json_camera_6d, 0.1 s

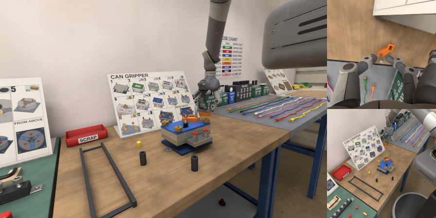R 262 -10 856, 3 97 25, -62 -18 76, 23, tips 0 -25 176, 30 124 157, 0 22 178, -30 124 157. Base. Camera 241, -6 -97 -22
{"arm": {"position": [0.262, -0.010, 0.856], "rotation": [-0.786, 0.178, -0.592, -0.618, -0.183, 0.765], "gripper": 0.023, "thumb": [0.000, -0.025, 0.176], "index": [0.030, 0.124, 0.157], "middle": [0.000, 0.022, 0.178], "ring": [-0.030, 0.124, 0.157]}, "base": [0.000, 0.000, 0.000]}

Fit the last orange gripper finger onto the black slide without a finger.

{"arm": {"position": [0.263, -0.004, 0.858], "rotation": [-0.785, 0.180, -0.592, -0.619, -0.185, 0.764], "gripper": 0.024, "thumb": [0.000, -0.025, 0.175], "index": [0.030, 0.124, 0.158], "middle": [0.000, 0.023, 0.178], "ring": [-0.030, 0.124, 0.158]}, "base": [0.000, 0.000, 0.000]}
